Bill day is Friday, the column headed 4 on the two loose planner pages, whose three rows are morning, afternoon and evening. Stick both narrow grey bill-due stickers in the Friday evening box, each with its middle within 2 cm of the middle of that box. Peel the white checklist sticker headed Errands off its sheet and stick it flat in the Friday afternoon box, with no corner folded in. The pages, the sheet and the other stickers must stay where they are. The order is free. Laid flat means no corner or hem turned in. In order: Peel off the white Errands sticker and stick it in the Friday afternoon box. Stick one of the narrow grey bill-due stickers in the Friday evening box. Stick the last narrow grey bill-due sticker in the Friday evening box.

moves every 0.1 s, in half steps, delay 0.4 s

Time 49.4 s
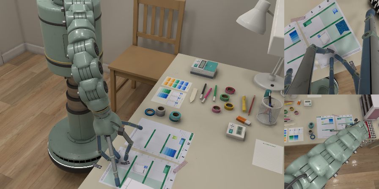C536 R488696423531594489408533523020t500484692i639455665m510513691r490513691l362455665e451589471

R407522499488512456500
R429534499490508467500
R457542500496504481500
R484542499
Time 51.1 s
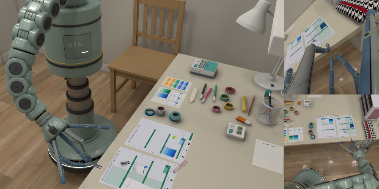C536 R457701423570565470441576526024t500482692i639455665m511515691r489515691l362455665e407606476

Re495500497
R499498497
Re495500497
hold
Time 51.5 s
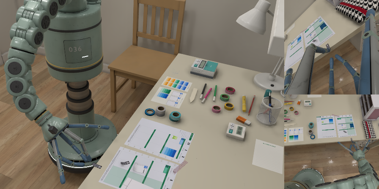C536 R457700423570565469441576526024t500482692i639455665m511515691r489515691l362455665e406605475

hold
hold
Re498504499
Re496502499
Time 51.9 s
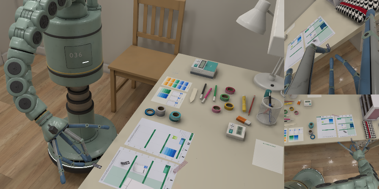C536 R457700423570565470441576526024t500482692i639455665m511515691r489515691l362455665e405605475

Re493502500
hold
R500500500e497500498
Re498502499
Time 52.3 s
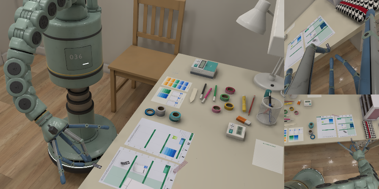C536 R457701423570565470441576526024t500482692i639455665m511515691r489515691l362455665e404605475

hold
hold
hold
hold
